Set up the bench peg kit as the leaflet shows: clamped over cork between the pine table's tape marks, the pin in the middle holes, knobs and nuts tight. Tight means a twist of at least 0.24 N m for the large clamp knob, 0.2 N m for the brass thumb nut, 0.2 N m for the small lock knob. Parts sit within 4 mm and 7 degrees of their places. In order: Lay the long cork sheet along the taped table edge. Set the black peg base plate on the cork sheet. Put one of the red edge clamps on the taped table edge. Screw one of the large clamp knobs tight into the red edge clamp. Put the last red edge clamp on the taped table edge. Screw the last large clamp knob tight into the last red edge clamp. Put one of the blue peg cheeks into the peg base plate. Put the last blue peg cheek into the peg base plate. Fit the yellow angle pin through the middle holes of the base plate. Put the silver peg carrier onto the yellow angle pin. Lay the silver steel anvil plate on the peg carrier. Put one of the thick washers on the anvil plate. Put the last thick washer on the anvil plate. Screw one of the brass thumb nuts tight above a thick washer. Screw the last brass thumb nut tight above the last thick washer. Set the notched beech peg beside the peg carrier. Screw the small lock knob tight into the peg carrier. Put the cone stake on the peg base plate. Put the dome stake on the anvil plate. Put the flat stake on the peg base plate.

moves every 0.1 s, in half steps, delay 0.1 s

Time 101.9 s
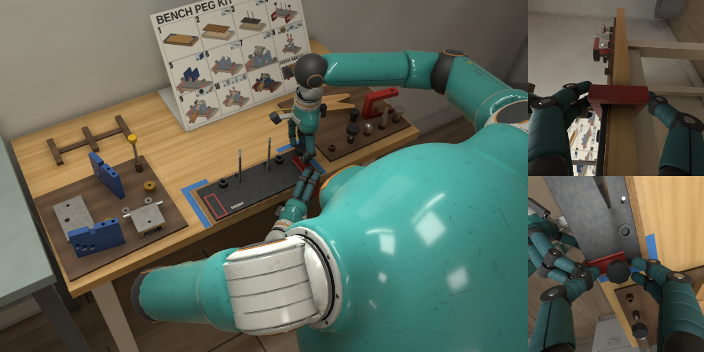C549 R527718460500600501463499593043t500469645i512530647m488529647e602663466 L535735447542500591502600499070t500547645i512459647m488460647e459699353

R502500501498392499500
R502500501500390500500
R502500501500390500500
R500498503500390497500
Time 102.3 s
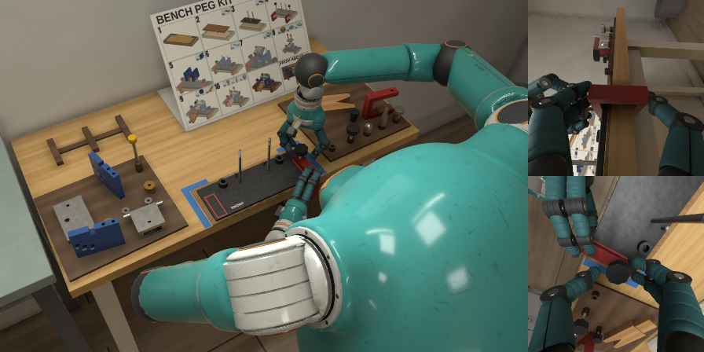C549 R528718460500600501407499536043t500469645i512530647m488529647e602659468 L535735447542500591502600499070t500547645i512459647m488460647e459699353

R499498502500390497500
R499500502498392499500
R499500502498392499500
R499500502500390500500e499480504
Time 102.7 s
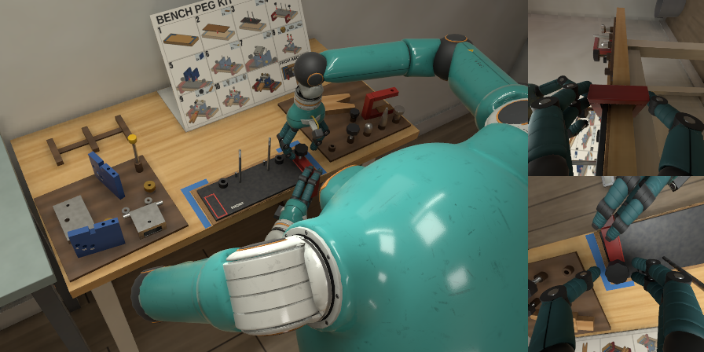C549 R528718461500600501406500466043t500469645i512530647m488529647e602655468 L535735447542500591502600499070t500547645i512459647m488460647e459699353

R500500500500388500500
R500498500498390499500
R500500500498392499500
R497500500500390500500
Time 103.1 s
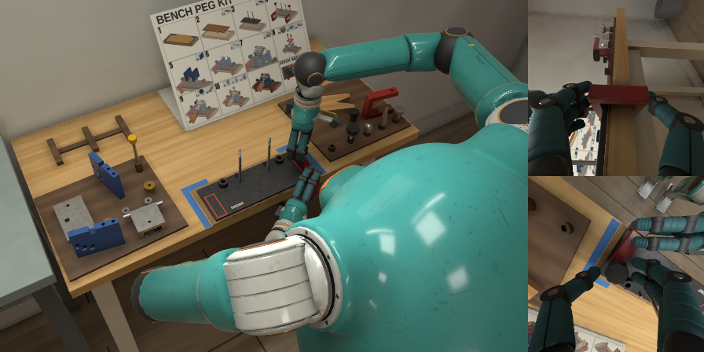C549 R527718461500600500472500404043t500469645i512530647m488529647e602652469 L535735447542500591502600499070t500547645i512459647m488460647e459699353

R497500500500390500500
R498500499500390497500
R498500499500390497500
R498498499500390500500e496484502
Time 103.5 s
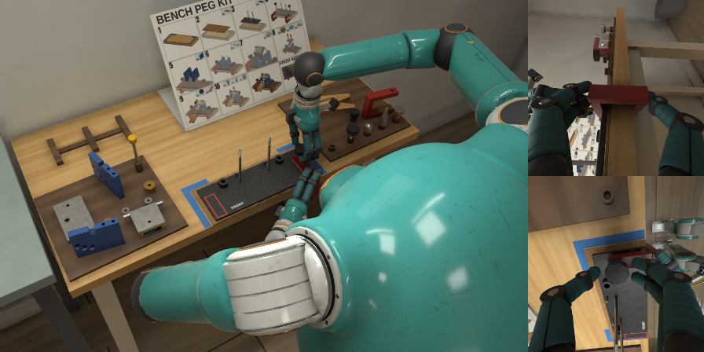C549 R527718461500600501542500409043t500469645i512530647m488529647e601650470 L535735447542500591502600499070t500547645i512459647m488460647e459699353

R500498497500392500500t500505500i500495500m500495500
R500500497498392499500
R500500497498414499500t500505500i500495500m500495500
R500498500500458500500t500505500i500495500m500495500
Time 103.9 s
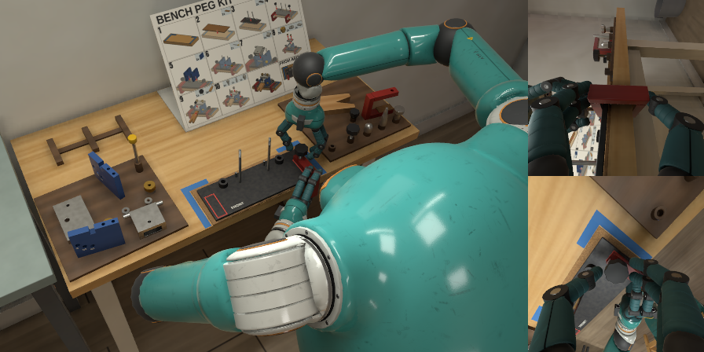C549 R527718461500600500597500477035t500473645i512526647m488526647e600647470 L535735447542500591502600499070t500547645i512459647m488460647e459699353

R500500500t500505500i500495500m500495500
Rt500505500i500495500m500495500
R500500500500526500500t500502500i500495500m500495500
R500500500500568500500t500503499i500497499m500497499
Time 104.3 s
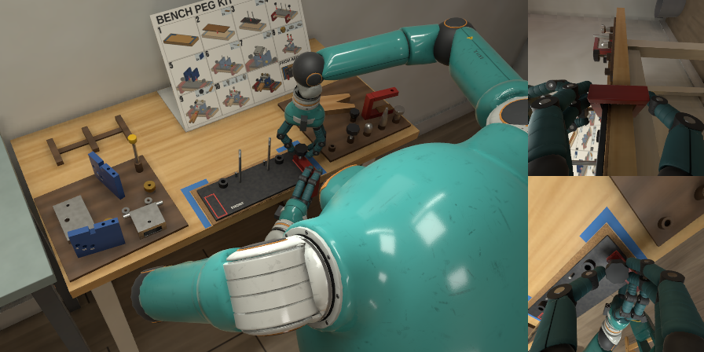C549 R527718461500600501599500488028t500477646i512522647m488522647e600647470 L535735447542500591502600499070t500547645i512459647m488460647e459699353

R500500500502598501500t500509497i500494498m500494498
R502500501502610501500t500513495i500493497m500491497e503506500
R502500501500610503500t500510497i500494498m500493498
R502500501500608503500t500511496i500493498m500492497
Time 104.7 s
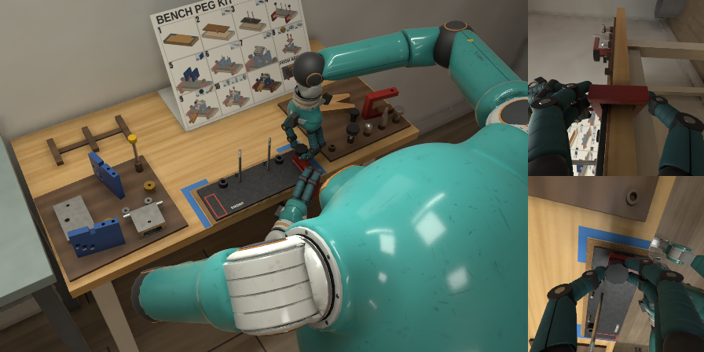C549 R527718461500600501564500423025t500479645i512520646m488521647e601649470 L535735447542500591502600499070t500547645i512459647m488460647e459699353

R500500500500610500500
R501500498500612500500
R501498498502610501500m500491497e503506500
R503498500502610501500t500512496i500492497
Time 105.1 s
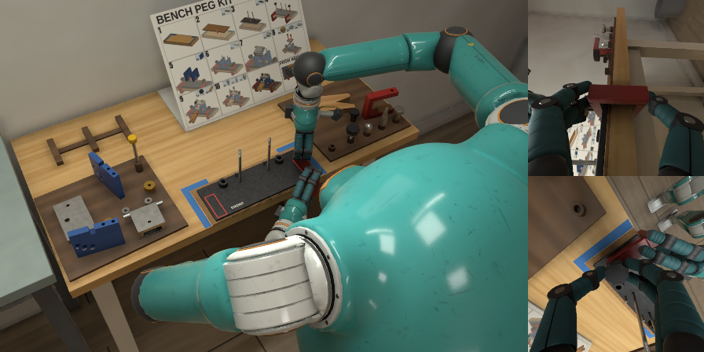C549 R527718461500600500487500401025t500479645i512520646m488521646e601652469 L535735447542500591502600499070t500547645i512459647m488460647e459699353

R502500501502608501500t500513495i500491497m500490497
R501500498502610501500
R501500498500612500500
R501498498500610500500
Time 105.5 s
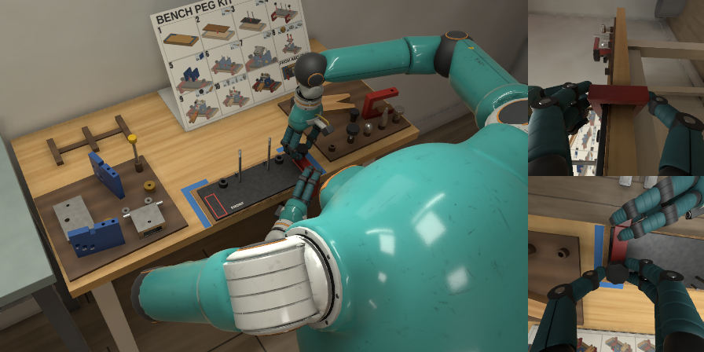C549 R528718461500600501418500442024t500479645i512520646m488521646e602654469 L535735447542500591502600499070t500547645i512459647m488460647e459699353

R501498498502610501500e501508498
R500498497502610501500
R500500497502608501500
R500500497502608501500
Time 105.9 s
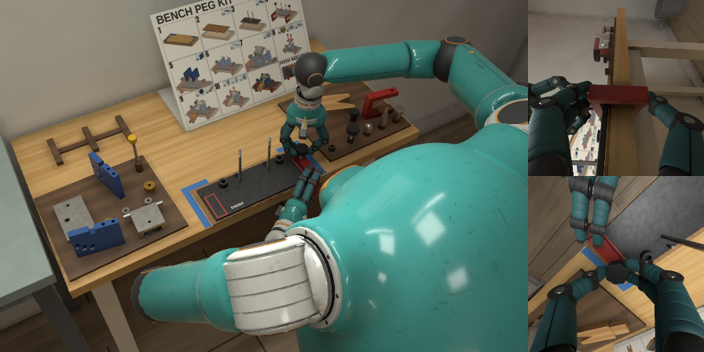C549 R528718461500600500401500511024t500479645i512520646m488521646e602657468 L535735447542500591502600499070t500547645i512459647m488460647e459699353

R500500497502610501500
R498498499502610501500
R498498499500610503500e499514494
R498498499500610503500
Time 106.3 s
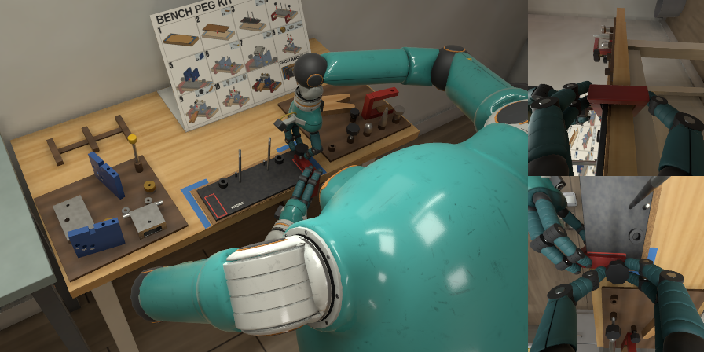C549 R528718460500600501440500580024t500479645i512520646m488521646e602661467 L535735447542500591502600499070t500547645i512459647m488460647e459699353

R498500499502610501500
R498500499500610500500
R498498499502610501500
R498500499502610501500e497518493
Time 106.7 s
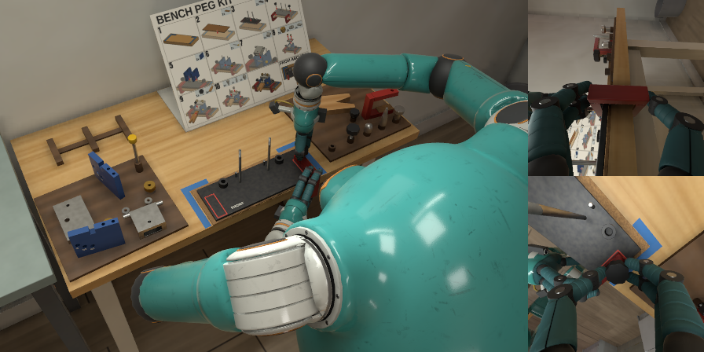C549 R527718460500600500530500596024t500479645i512520646m488521646e602665465 L535735447542500591501600500070t500547645i512459647m488460647e459699353

R498500499502610501500
R499498502500610500500
R500498500500584500500
R500500500500540500500
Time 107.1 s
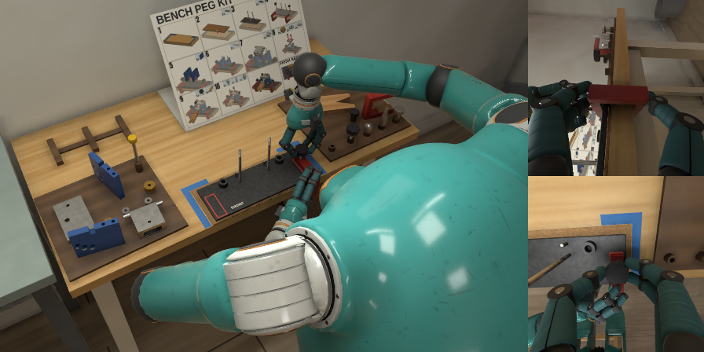C549 R527718461500600500589500545024t500479645i512520646m488521646e601670463 L535735447542500591501600500070t500547645i512459647m488460647e459699353

hold
Rt500510497i500493498m500491497
hold
Rt500505499i500496499m500495499 Lt500474498m500516497
Rt500501500i500499500m500500501
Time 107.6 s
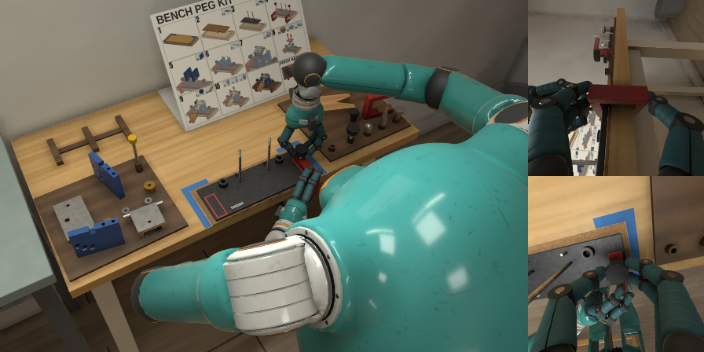C549 R527718461500600500593500536025t500479645i512520646m488521646e601672463 L535735447542500591501600500070t500547645i512459647m488460647e459699353

Rt500499500i500501500m500502500
Rt500498500i500503500m500503500
Rt500497499i500504499m500504499
Rt500493500i500508500m500507500
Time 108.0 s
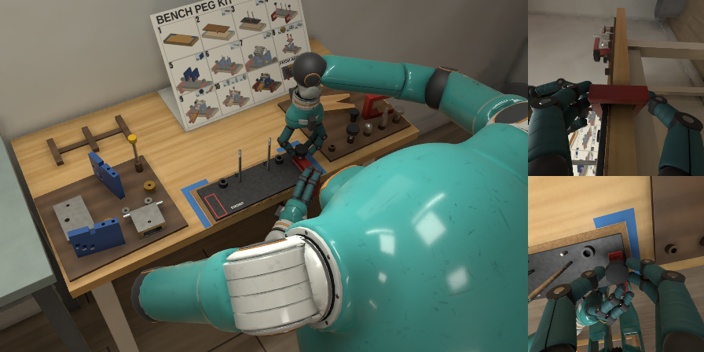C549 R527718461500600500593500536029t500477645i512523646m488523647e601671463 L535735447542500591501600500070t500547646i512460647m488460646e459699353

Rt500493500
hold
R500500500
hold
R500500500500476500500
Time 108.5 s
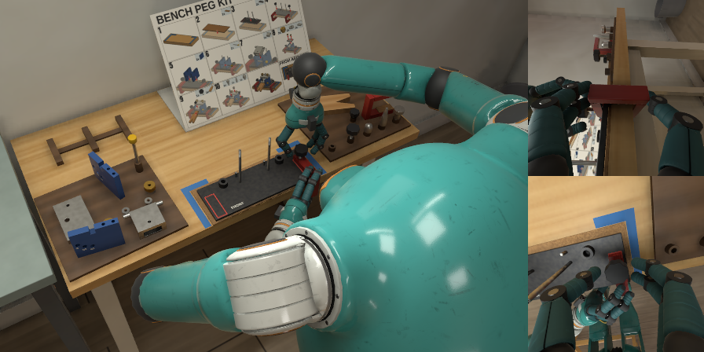C549 R527718461500600500593500536042t500470645i512529646m488529647e601672463 L535735447542500591501600499070t500547646i512460647m488460646e459699353

R501500498500432500500
R501500498500402500500e504472512
R501500498500392500500
R501498498498390499500
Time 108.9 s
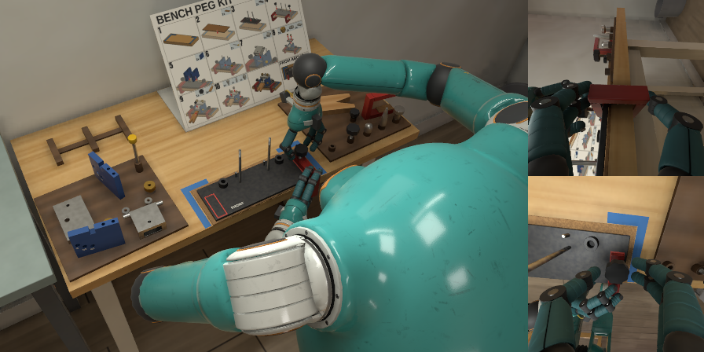C549 R527718460500600501569499572043t500469645i512530646m488530647e601668464 L535735447542500591501600499070t500547646i512460647m488460646e459699353

R501500498498390499500
R502500501500392500500
R503500500498390499500
R502498501498390499500
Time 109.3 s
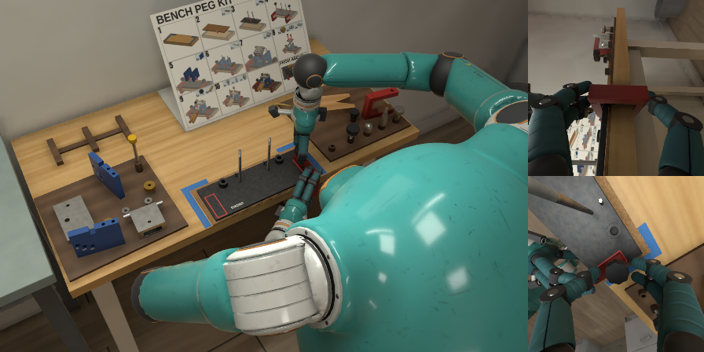C549 R527718460500600501505499600043t500469645i512530646m488530647e602664466 L535735447542500591501600499070t500547646i512460647m488460646e459699353

R502498501498390499500
R502500501498390499500e501476508
R502500501500390500500
R500500503500392500500
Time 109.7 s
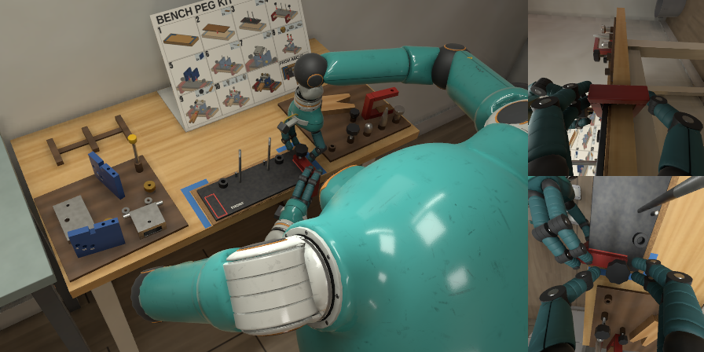C549 R528718460500600500422500562043t500469645i512530646m488530647e602659468 L535735447542500591501600499070t500547646i512460647m488460646e459699353

R500498503498392499500
R499500502498390499500
R499500502500390500500
R500500500501390498500
